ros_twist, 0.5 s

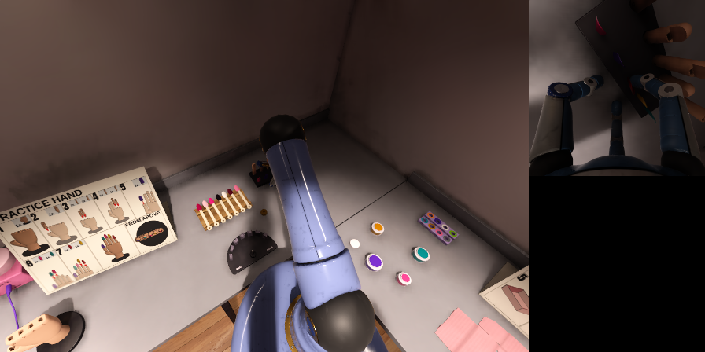R 641 -39 23, 27 8 -96, 71 -69 14, 44, tips 0 -30 147, 26 15 147, -26 15 146. Base. Head -11 51. Camera 15 137 834, 62 -12 -78, -19 -98 0

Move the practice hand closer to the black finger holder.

twist: {linear: {x: -0.005, y: -0.002, z: 0.000}, angular: {x: 0.00, y: 0.00, z: 0.00}}
gripper: {position: 0.028}
thumb: {thumb_x: 0.000, thumb_y: 0.000, thumb_z: 0.000}
index: {index_x: -0.001, index_y: 0.000, index_z: -0.002}
middle: {middle_x: 0.000, middle_y: 0.000, middle_z: 0.000}
cmd_vel: {linear: {x: 0.000, y: 0.000}, angular: {z: 0.000}}
head: {pan: 0.00, tilt: 0.00}
